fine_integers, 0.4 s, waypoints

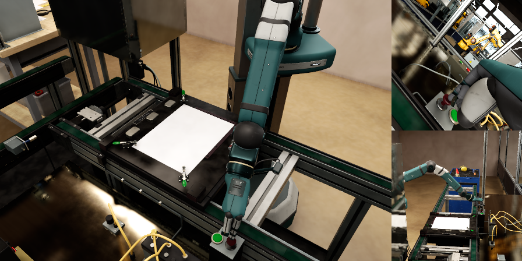R 718 -362 68, 27 -16 -95, 82 -48 31, 0, tips 21 44 80, 18 48 125, 6 44 75. Camera 1088 -510 721, -75 13 -65, 18 98 -1
71845,-36190,6824,24754,14275,2322,0,2095,4418,8044,1756,4762,12451,588,4373,7452

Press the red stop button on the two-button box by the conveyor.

71892,-36100,5807,24746,14282,2335,0,2148,4438,8092,1757,4746,12463,605,4373,7468
